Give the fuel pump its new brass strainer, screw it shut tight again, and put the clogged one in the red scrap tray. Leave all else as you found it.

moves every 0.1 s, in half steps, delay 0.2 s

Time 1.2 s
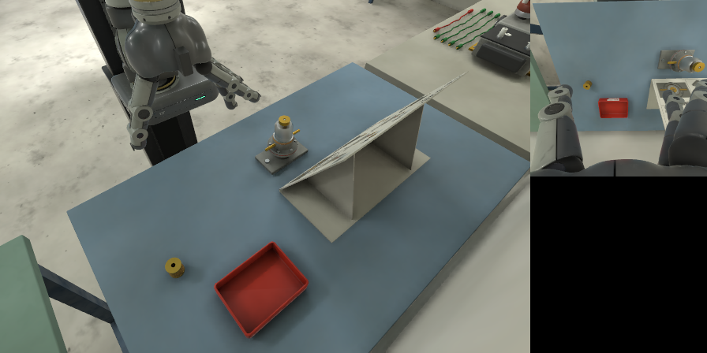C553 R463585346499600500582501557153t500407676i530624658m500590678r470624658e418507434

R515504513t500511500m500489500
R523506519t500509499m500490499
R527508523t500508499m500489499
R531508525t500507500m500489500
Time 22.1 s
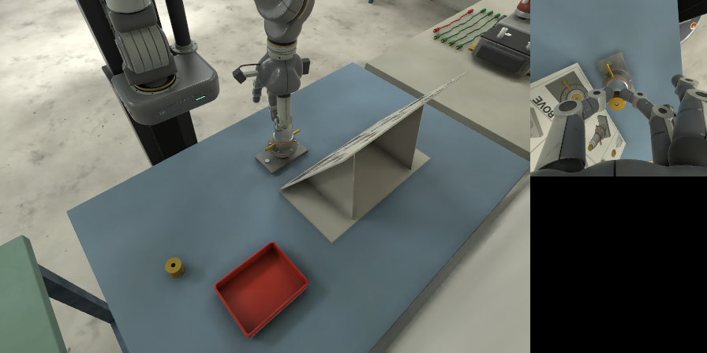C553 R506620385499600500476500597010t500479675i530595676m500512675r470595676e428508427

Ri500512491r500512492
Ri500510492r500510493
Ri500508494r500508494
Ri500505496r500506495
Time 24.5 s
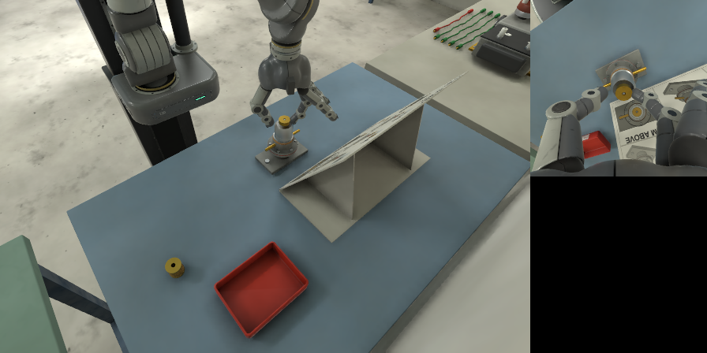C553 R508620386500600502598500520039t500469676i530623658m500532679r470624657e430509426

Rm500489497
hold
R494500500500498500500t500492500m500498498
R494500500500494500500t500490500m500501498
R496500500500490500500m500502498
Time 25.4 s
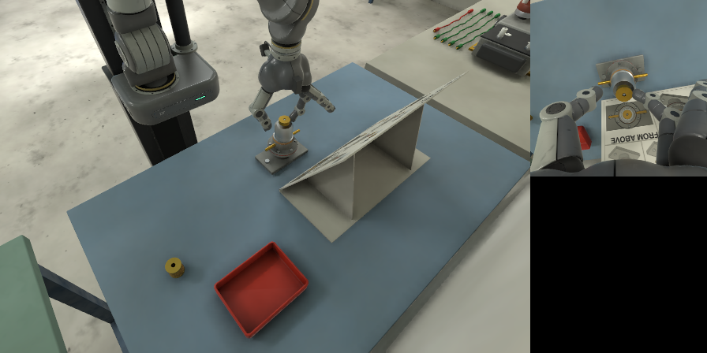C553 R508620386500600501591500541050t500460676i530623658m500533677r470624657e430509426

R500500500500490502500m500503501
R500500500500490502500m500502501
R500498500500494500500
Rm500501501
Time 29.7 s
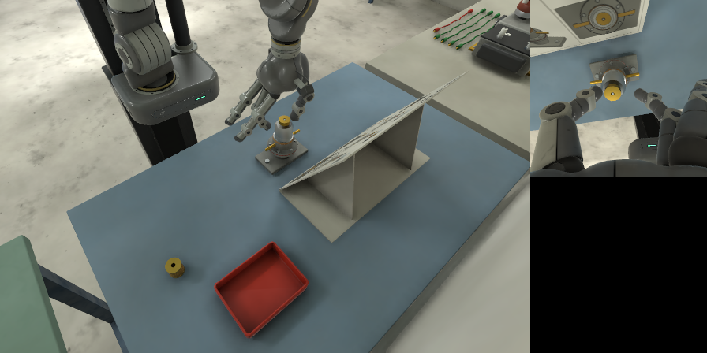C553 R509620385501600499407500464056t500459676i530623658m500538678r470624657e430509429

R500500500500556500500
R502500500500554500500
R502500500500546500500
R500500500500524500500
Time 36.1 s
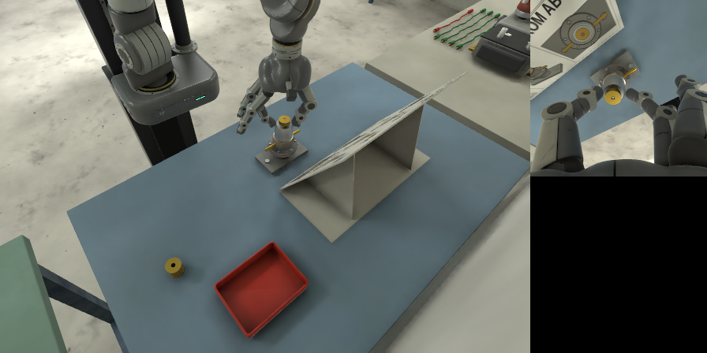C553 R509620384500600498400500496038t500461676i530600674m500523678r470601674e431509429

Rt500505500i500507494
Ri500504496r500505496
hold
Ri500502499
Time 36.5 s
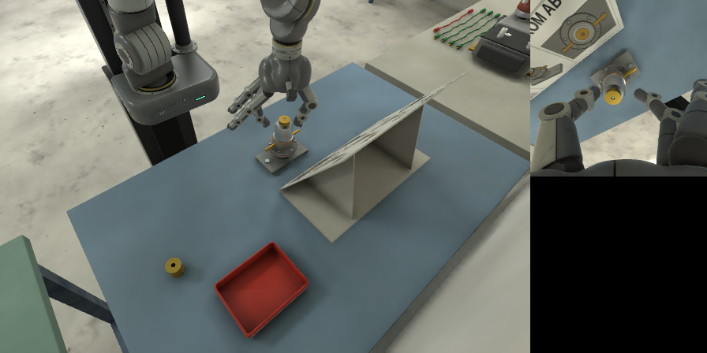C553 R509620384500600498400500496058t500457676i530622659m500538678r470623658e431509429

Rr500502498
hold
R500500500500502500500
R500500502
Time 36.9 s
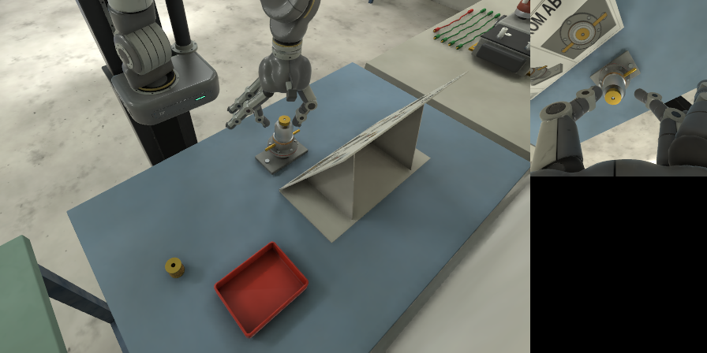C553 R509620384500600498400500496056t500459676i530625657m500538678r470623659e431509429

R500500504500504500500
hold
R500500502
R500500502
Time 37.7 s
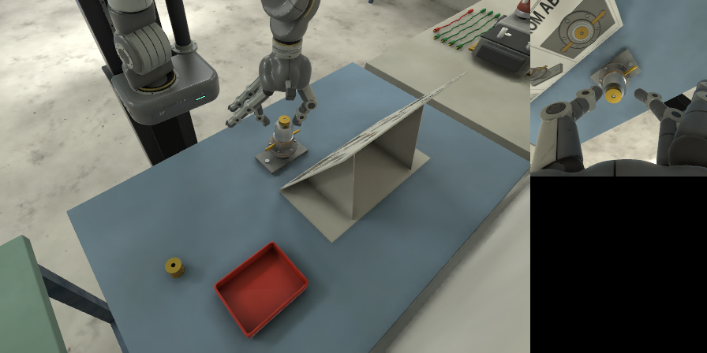C553 R509620385500600498400500499056t500459676i530625657m500538678r470623659e431509429

hold
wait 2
Rt500504500m500497500r500502498
Rt500505500m500495500
Rt500505500m500495500
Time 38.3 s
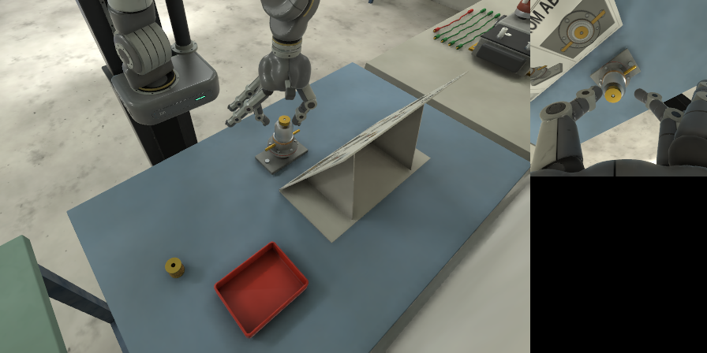C553 R509620385500600498400500499056t500459676i530625657m500538678r470623659e431509429

Rt500506500m500495500
Rt500506500m500495500
Rt500506500m500495500
Rt500500499m500495500
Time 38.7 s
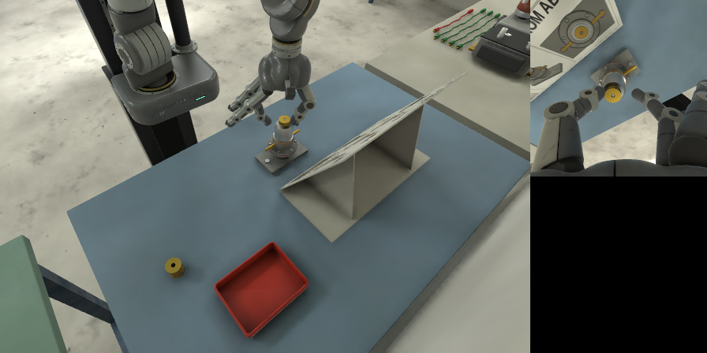C553 R509620385500600498400500499045t500465676i530625657m500533678r470622659e431509429

Rt500499499m500495500
Rm500495500
R500500500m500495500
Rm500495500
R500500500m500495500
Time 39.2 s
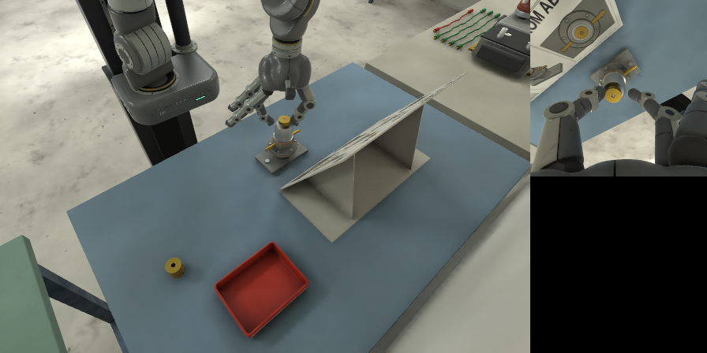C553 R509620385500600498400500499038t500465676i530625657m500526678r470622659e431509429

Rm500495500
Rm500495500
Rm500495500
Rm500495500
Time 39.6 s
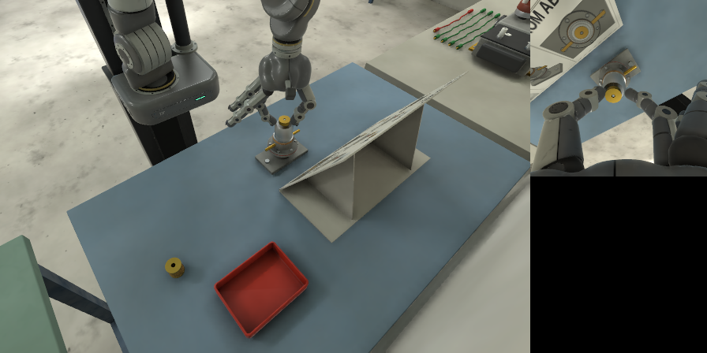C553 R509620385500600498400500499033t500465676i530625657m500521678r470622659e431509429

Rm500495500
Rm500495500
Rm500498499
Rt500504499i500498502m500494497r500501499
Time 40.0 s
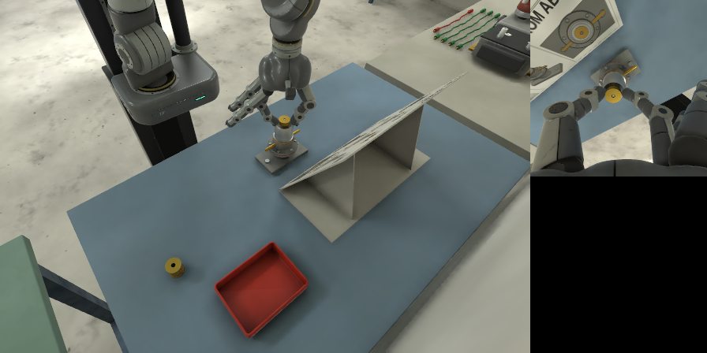C553 R509620385500600498400500499027t500465676i530625657m500515679r470622659e431509429

Ri500494505m500493497r500497503
Ri500492506r500494505
Ri500492506m500493497r500493505
Rt500504499i500492506r500494505
Ri500492505m500492497r500494505
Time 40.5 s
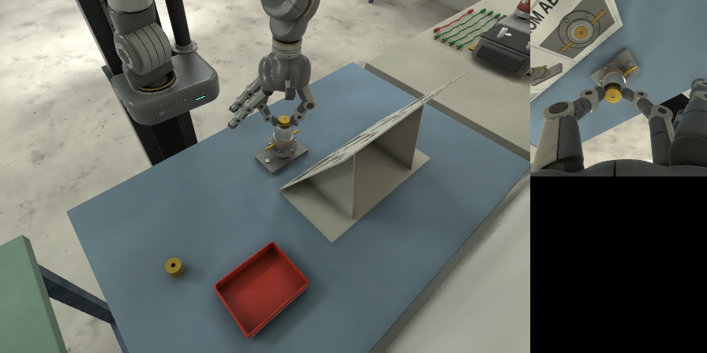C553 R509620385500600498400500499026t500465675i530618662m500515678r470618663e431509429

Ri500492505r500492505
Ri500492505r500496503
Rt500505499i500492505r500498501
Ri500492505m500491496
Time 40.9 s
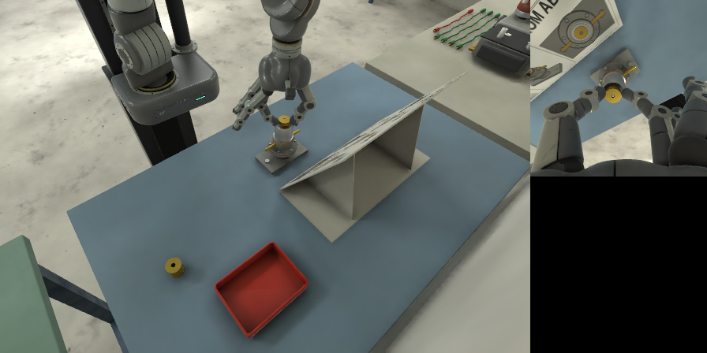C553 R509620385500600498400500499026t500466675i530609669m500515678r470608670e431509429

Ri500492504r500501499
Ri500493504r500497502
Rt500505499i500494503m500490496r500495503
hold
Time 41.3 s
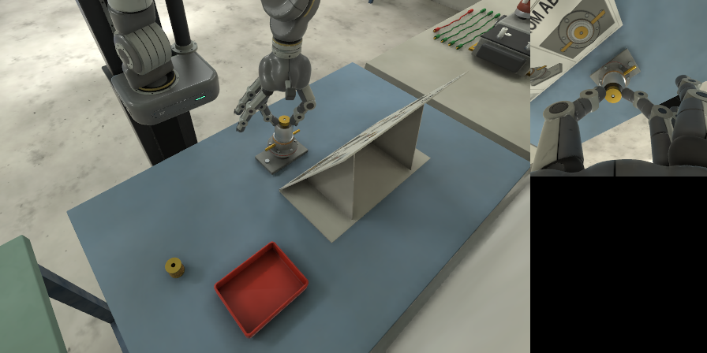C553 R509620385500600498400500499026t500466675i530601673m500515678r470608670e431509429

Rt500506499
Rm500489496r500498501
Ri500499500r500498501
Rm500489495r500498501
Rt500506499m500488495r500498501
Rt500507499m500487495r500498501
R500500500500492500500r500498501
R500500500500482500500t500508498m500486494r500498501
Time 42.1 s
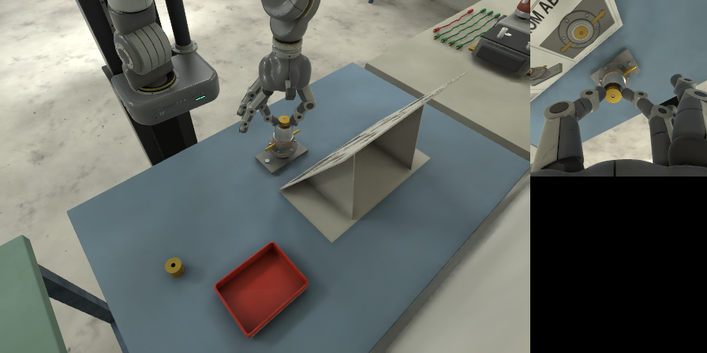C553 R509620385500600498400500499025t500466675i530594676m500515678r470601674e431509429

R500500500500480500500r500498501
R500500502500480498500t500509498m500485494
R498500502500478498500t500510498m500488495
R498498502500478500500r500499500
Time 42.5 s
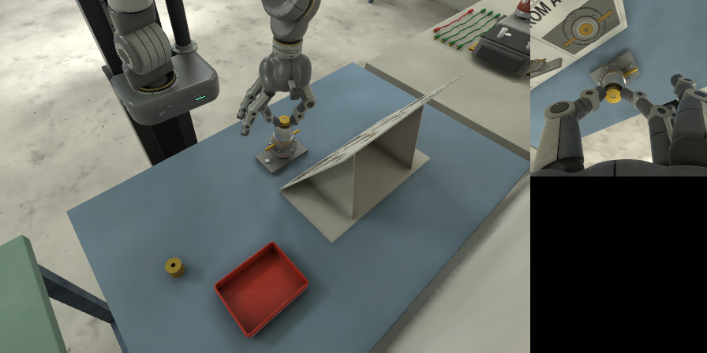C553 R509620385500600498401499487023t500467675i530594676m500512677r470599675e431509429

R500500502500478500500
R500500502500478500500r500498500
R498498502500478500500r500497501
R498500502502478502500
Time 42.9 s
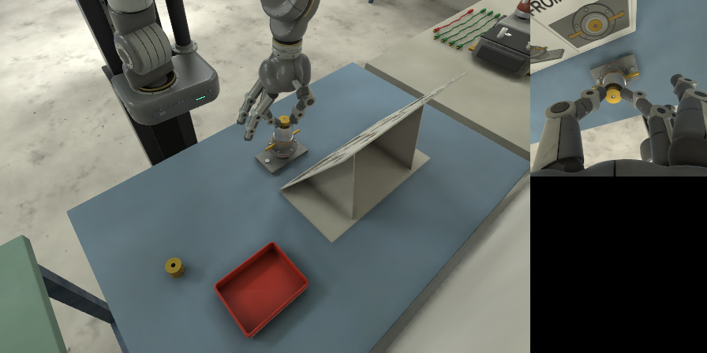C553 R510620385501600498404500471022t500467676i530594676m500512677r470598675e431509429

R498500500502478502500
R498500500500502500500
R498498502
hold
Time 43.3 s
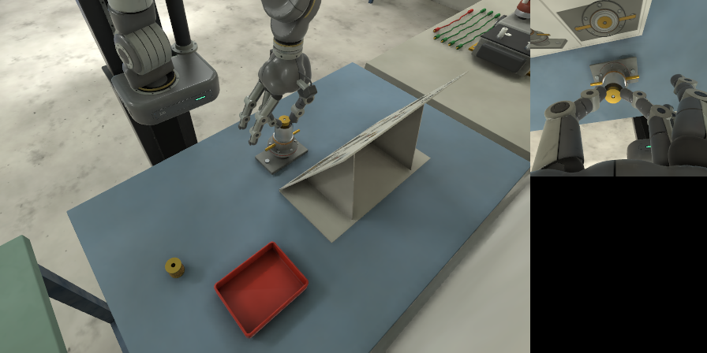C553 R510620384500600499410500457022t500467676i530594676m500512677r470595676e431509428

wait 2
R500500500t500507498m500491497
Rt500503499m500496499
Rt500499500m500501500
Rt500498500m500502500
Rt500497500m500503499
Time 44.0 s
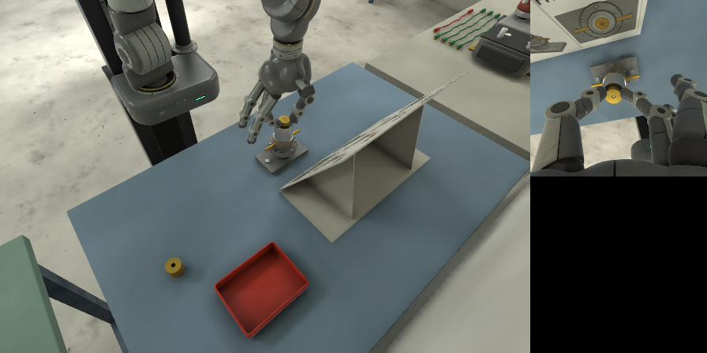C553 R510620384500600498408500462024t500466676i530594676m500513678r470595676e431509429

Rt500496500m500504500
Rt500488500i500514493m500520500r500513493
Rt500488500i500517491m500523501r500520489
Rt500492500i500517490m500519500r500522486
Rt500499500i500516489r500516489
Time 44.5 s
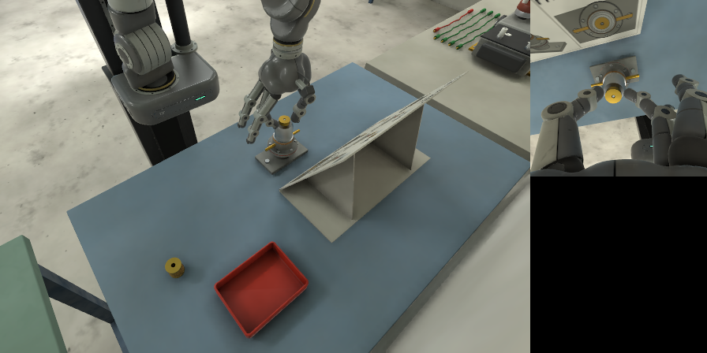C553 R510620385500600498408500462034t500462676i530596675m500519678r470597675e431509429

Rt500504500i500514490m500503500r500511491
Rt500505500i500511492r500507494
Ri500506495r500504496
hold
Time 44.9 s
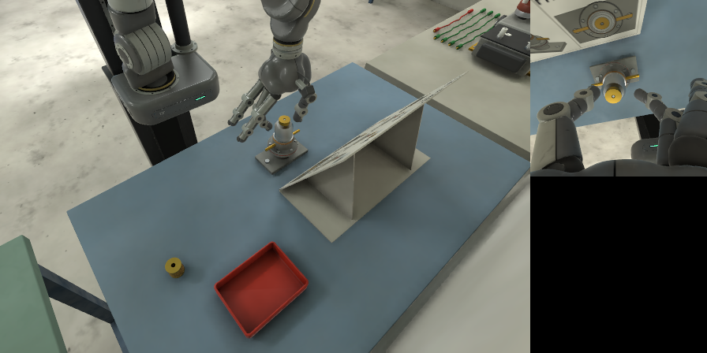C553 R510620384500600498408500462058t500456676i530621660m500538678r470621660e431509429

Ri500501499
Ri500502498r500501499
R498500500500502500500
R498500502500512500500
R498500502500524500500i500503497
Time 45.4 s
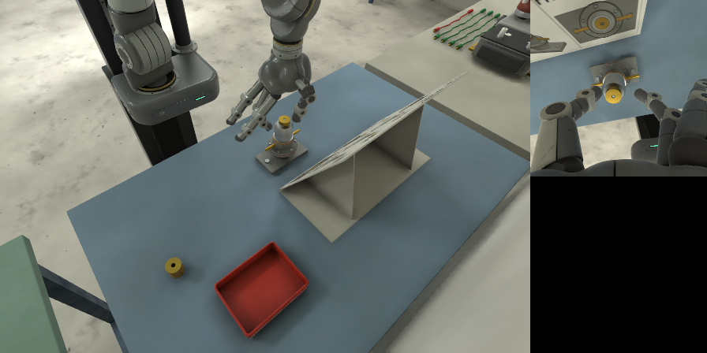C553 R510620384501600498408500462056t500459676i530623659m500538678r470624657e431509429

R498500504500532500500
R498500504500534500500
R498498502500532500500
R500500502500530500500
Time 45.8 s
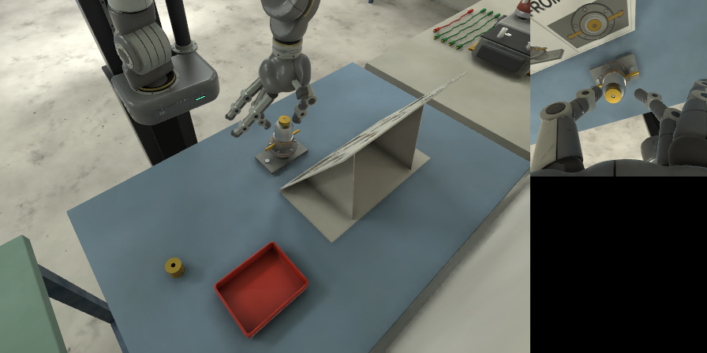C553 R510620385500600498404500474056t500459676i530622659m500538678r470624657e431509429

R500500502500520500500
hold
hold
hold
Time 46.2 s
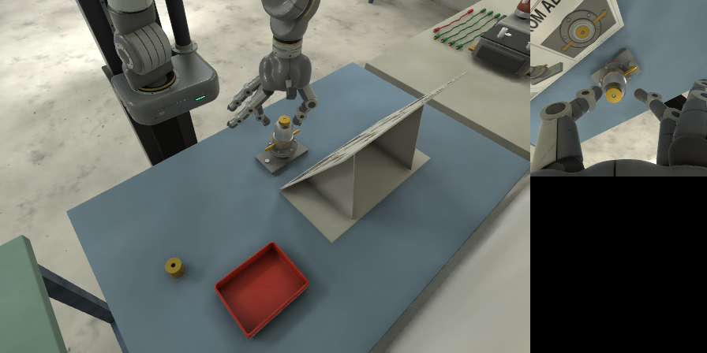C553 R509620385500600498400500498056t500459676i530622659m500538678r470624657e431509429

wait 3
Rt500505500i500502498m500495500
hold
Rt500505500m500495500
Rt500505500i500503497m500495500
Rt500505500m500495500
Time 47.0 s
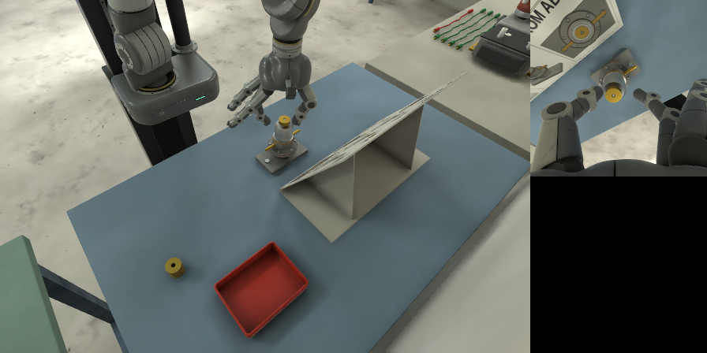C553 R509620385500600498400500498050t500462676i530622660m500535678r470624657e431509429

Rt500505500m500495500
Rt500501500m500495500
Rm500495500
R498500500m500495500
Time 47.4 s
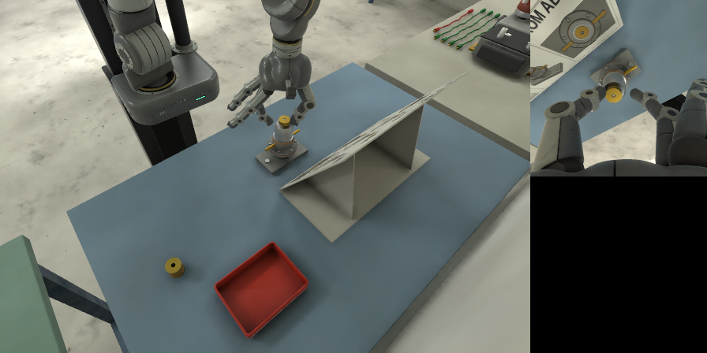C553 R509620385500600498400500498040t500466676i530621661m500530678r470624657e431509429

Rm500495500
Rm500495500
Rm500495500
Rm500495500
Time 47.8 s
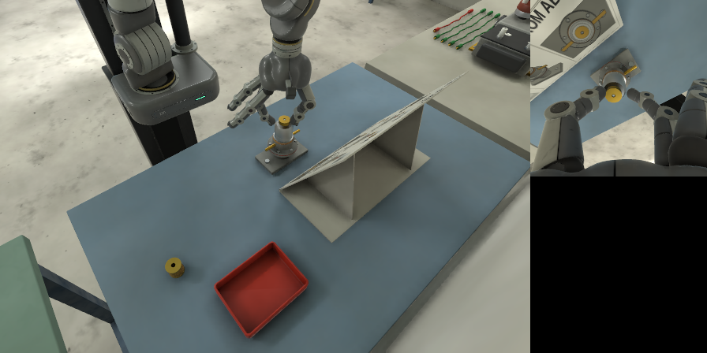C553 R509620385500600498400500498035t500466676i530621661m500524678r470624657e431509429

Rm500495500
Rm500495500
Rm500495500
Rm500495500
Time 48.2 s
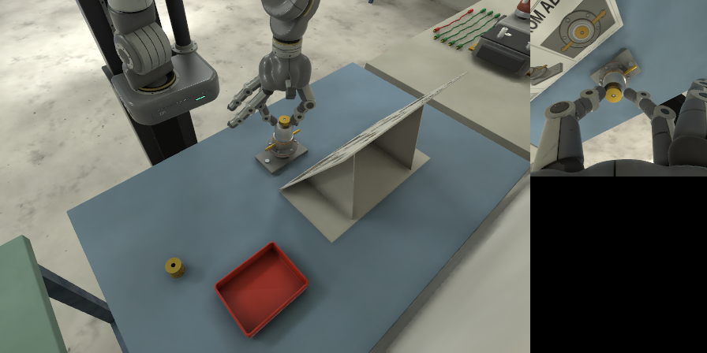C553 R509620385500600498400500498030t500466676i530621661m500518678r470624657e431509429

Rm500499500
Rt500506499i500503497m500493497r500499502
Rt500514496i500499500m500482491r500497503
Rt500521493i500496503m500472485r500493506
Rt500522493i500494505m500471485r500493506
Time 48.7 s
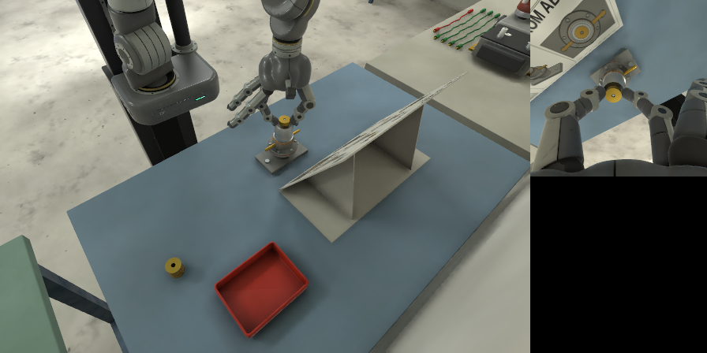C553 R509620385500600498400500498026t500466676i530620661m500515678r470625657e431509429

Rt500517495i500494504m500477489r500492506
Rt500511497i500495503m500486494r500492506
Rt500509498i500496503m500488495r500492506
Ri500494504r500492505
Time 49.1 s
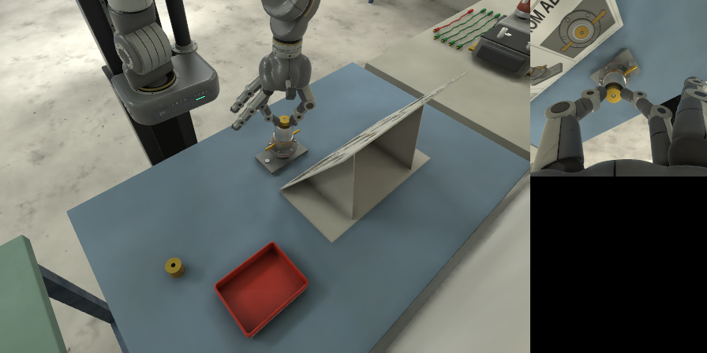C553 R509620385500600498400500498022t500468675i530611668m500513677r470616664e431509429

Ri500494504m500487495r500492505
Ri500498501r500492505
Ri500499500r500492505
Rr500492504
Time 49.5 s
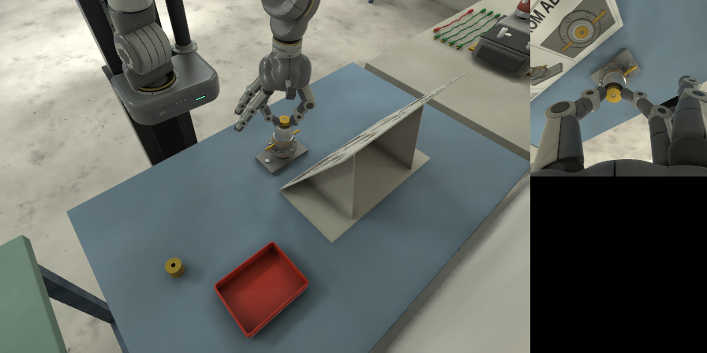C553 R509620385500600498400500498023t500467676i530605672m500513677r470607670e431509429

Ri500497501
Ri500495502
Ri500495503r500496501
Ri500494503
hold
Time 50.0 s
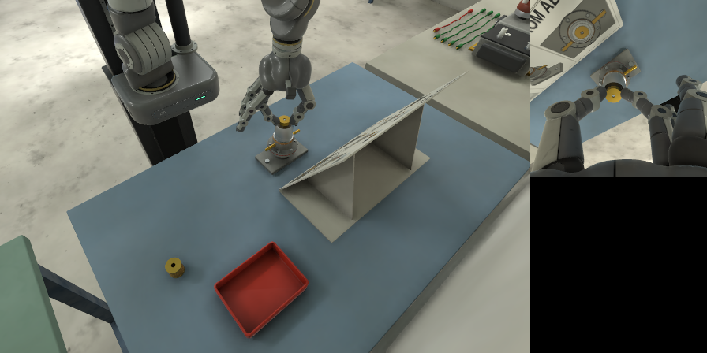C553 R509620385500600498400500498023t500467676i530601673m500513677r470597675e431509429

hold
R500500500500496500500
R500500500500488500500i500498501
R500498500500480500500
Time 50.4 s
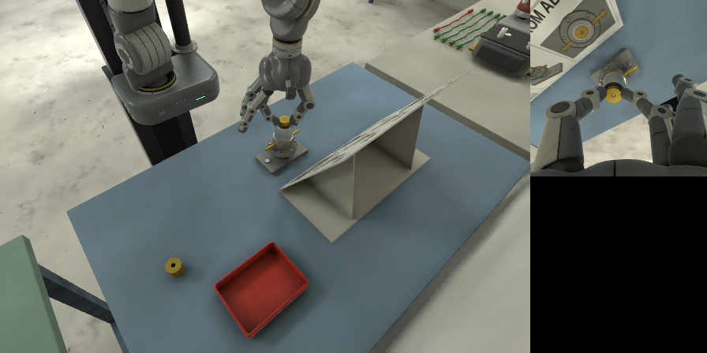C553 R509620385500600498400500498023t500467676i530596676m500513677r470594676e431509429

R498500500500478500500
R498500502500480500500
R500498502500480500500t500511497m500486494
R500500500500478500500t500514496m500483492
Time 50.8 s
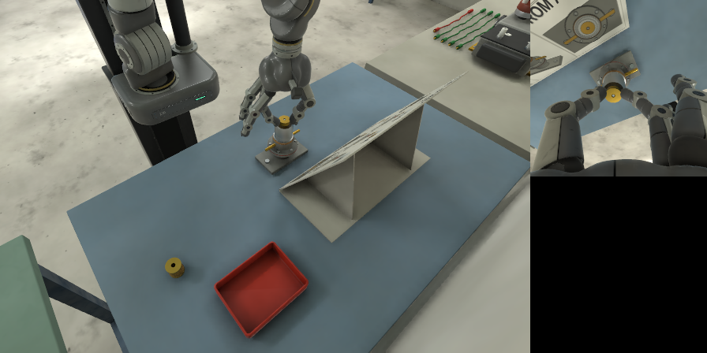C553 R509620385500600498401500484023t500467676i530595677m500513677r470594676e431509429

R498500502500478500500t500516495m500480490
R500500502500478500500t500518495m500477489
R500498500500478500500t500520494m500474487
R498498502500478500500t500522493m500471485
